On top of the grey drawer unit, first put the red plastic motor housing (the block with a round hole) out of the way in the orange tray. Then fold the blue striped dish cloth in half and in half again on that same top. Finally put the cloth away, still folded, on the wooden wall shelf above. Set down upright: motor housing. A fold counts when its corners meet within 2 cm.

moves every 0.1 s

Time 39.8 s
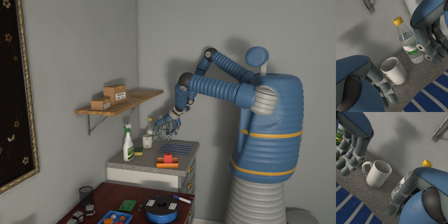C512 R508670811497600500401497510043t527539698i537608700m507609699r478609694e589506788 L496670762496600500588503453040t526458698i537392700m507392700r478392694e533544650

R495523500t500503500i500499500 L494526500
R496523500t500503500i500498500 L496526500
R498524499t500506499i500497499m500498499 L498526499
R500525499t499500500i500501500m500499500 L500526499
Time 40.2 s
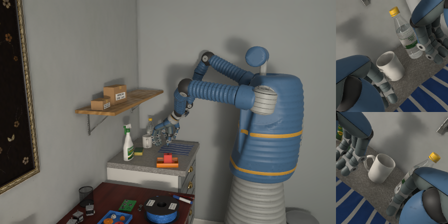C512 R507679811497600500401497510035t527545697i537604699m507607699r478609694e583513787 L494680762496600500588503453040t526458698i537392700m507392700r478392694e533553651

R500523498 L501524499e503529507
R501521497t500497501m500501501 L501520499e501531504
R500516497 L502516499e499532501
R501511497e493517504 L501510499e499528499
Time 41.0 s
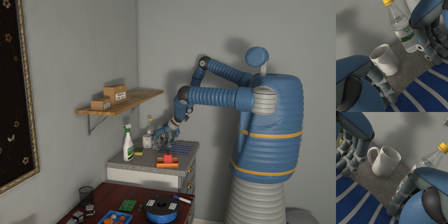C512 R507688811496600500401496510040t527542698i537607700m507608700r478609694e578522786 L494688763496600501588504453040t526458698i537392700m507392700r478392694e532564651

hold
R501499498
R501500498 L501500498
R501501498 L501501498
R501502498 L502502498
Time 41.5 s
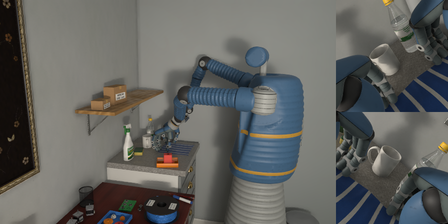C512 R507688811497600500401497510040t527542698i537607700m507608700r478609694e577522786 L494689763496600501588504453040t526458698i537392700m507392700r478392694e532564651

R500502498 L502502498
R501502498 L501502498
R501501498 L501502498
R501501498 L501502498
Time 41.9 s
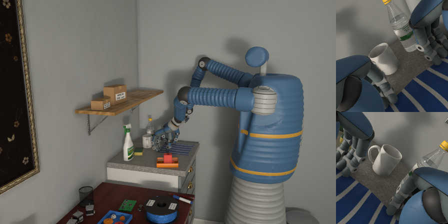C512 R506689811497600500401497510040t527542698i537607700m507608700r478609694e577523786 L494690763496600501588504453040t526458698i537392700m507392700r478392694e532565651

R501502498 L501502498
Lt501500500
hold
L501501498
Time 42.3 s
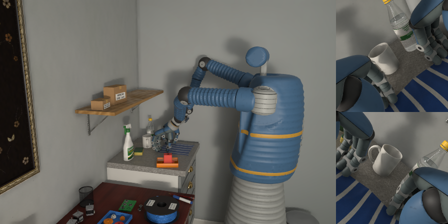C512 R506689811497600500401497510040t526542698i537607700m507608700r478609694e577524786 L494690763496600501588504453040t526458698i537392700m507392700r478392694e532565652

R501501498
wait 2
Lt501500499
R501500498500500500500 L501501499499500499500
R501500498500500498500 L501501499499500498500
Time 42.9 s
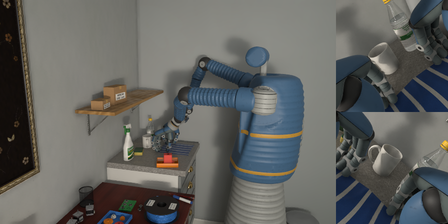C512 R506690811498600500401497510040t526542698i537607700m507608700r478609694e577523786 L494690763497600500588503453041t526458697i537392700m507392700r478392694e532565652

R500500498500500497500 L500500499498500497500
hold
Ri500501500 Lt500500501
R502501498 L502501498i501499500
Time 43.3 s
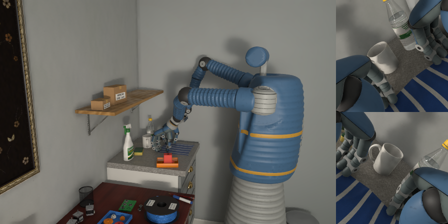C512 R506690811500600500400500510040t526542698i537607699m507608700r478609694e578523787 L494690763499600499588500453040t527458697i537393700m507392700r478392694e533566652

Lm499500499
hold
Ri500502501
hold
Li500498500m501500501
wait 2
Ri500503501
Lt499500500
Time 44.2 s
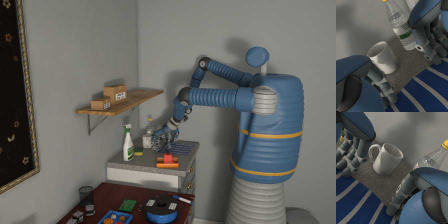C512 R506690811499600500400499510040t526542698i537607700m507608700r478609694e578523787 L494690763499600499588500453040t527458698i537392699m507392700r478392694e533566652

R502502498500500500500 L502501498500500500500
Ri500504500
Li499498501m499500500
R502501498 L502502497
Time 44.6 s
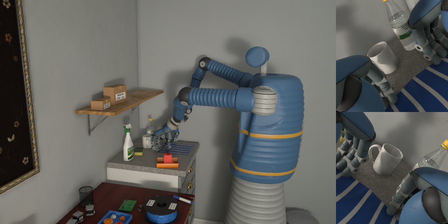C512 R506690811499600500400499510040t526542698i537608699m507608700r478609694e578524787 L494690763499600499588501453040t526458698i537392700m507392700r478392694e533566652

hold
L501502497500500500500
hold
L501501497500500500500t501500499
Ri500501501 Li501499500m501499499
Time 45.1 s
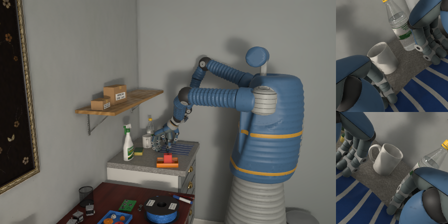C512 R506690811499600500400499510041t526542698i537609699m507608700r478609694e578524787 L494690763498600500588501453040t526458698i536392700m506392700r478392694e533566652

Lm501499500
hold
Rt500506500i500493500m500491500r500491500 L502501497t500494500i500508500m500508500r500508500
Ri500494500m500490500r500489500 Lt500490501i500510500m500511500r500510500
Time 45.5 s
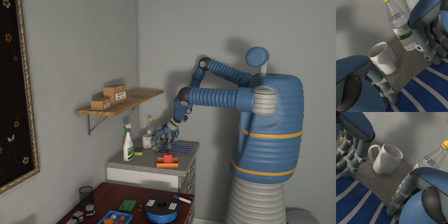C512 R506690811499600500400499510037t527543698i537607700m507606700r478607694e578523787 L494690763498600500588502453037t527457697i537394700m507393699r478393694e533566652

Rt500506500i500493500m500494500r500494500 L502502497i500505500m500505500r500505500
R503502498t500505500i500494500m500497500r500497500 Lt500498500i500504500m500504500r500503500
Rt500505500 Li500501500m500501500r500504500
Rt500508498i500495499m500496499r500494500 L501501498t500496498i500504499m500502499r500506500
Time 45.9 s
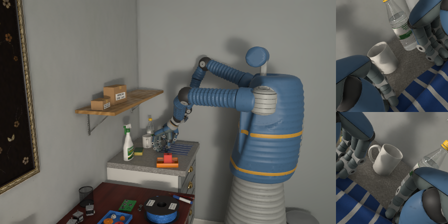C512 R506690811499600500400499510022t527550698i537598700m507598700r478599694e578524787 L494690763499600500588501453023t526451698i537402700m507401699r478401694e533566652

Rt501516495i500491497m500493498r500493500 Lt501490498i500505499m500503499r500505500
Rr500494500 L502501497t501485497i500508498m500504499
Rt500505499i500497499m500497499 L502501497t501487497i499507498
R503499498t500496502i500502501m500501501 Lm500503500r500502500
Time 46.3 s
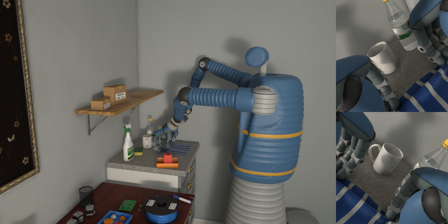C512 R506690811499600500400499510001t528564694i537590697m507592698r478592694e577524787 L494691763498600500588501453006t527439695i537408698m507405698r478406694e533566652

Rt499493502r500499500 L501500497t500500501i500501500r500502500
Rt499495502m500501501r500498500 Lt499505502i500499501m500500501r500502500
Rt499496501i500502501 Lt499506502i500498501r500502500
Rt500497501 Lt499505502m500500501r500503500
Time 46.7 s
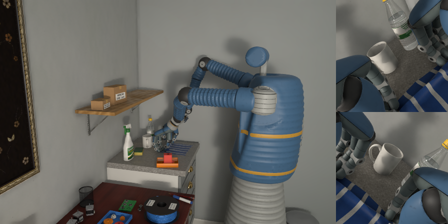C512 R506690811499600500400499510008t527558697i537592698m507593699r478590694e577524787 L494691763498600499588501453004t527438696i536410698m507407698r478409694e533566652

Lt500505502i500498502
Rt500497501 Lm500499501
Ri500502501 Lm500500501r500501500
Lr500502500
Rr500499500
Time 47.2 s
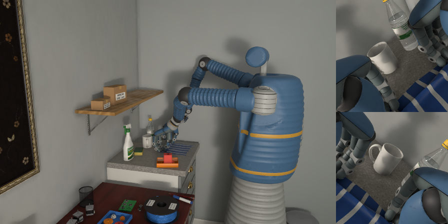C512 R506690811499600500400499510011t527556697i537593699m507593699r478590694e578524787 L494690763498600500588501453007t527442697i536410699m507408699r478412694e533566652

Rt500504499i500498500m500498500 Lt500496499i500502499m500502499
Rt501512497i500494498m500496499 Lt501488497i500507498m500504499
R502501499t502521493i499489496m500494498 Lt502479493i500511496m500506497
Rt502520493i499489496m500494498r500499500 Lt502481493i500510496m500506497r500501500
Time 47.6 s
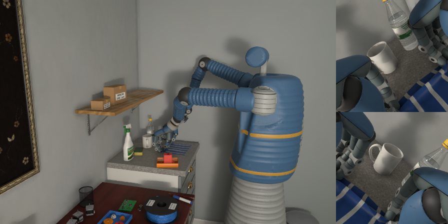C512 R506690811499600500400499510000t527565695i537588698m507589698r478589694e578524787 L494691763498600500588501453000t527431694i537415697m507413697r478413694e533566652

R502500499 Li500509497m500505499
Lr500501500
Ri500490497m501495498r500499500 L501501497r500501500
R502501498 Lt502487496i499510497r500502500
Lt502486495
Rt502516495m500494498r500499500 Lm500502500
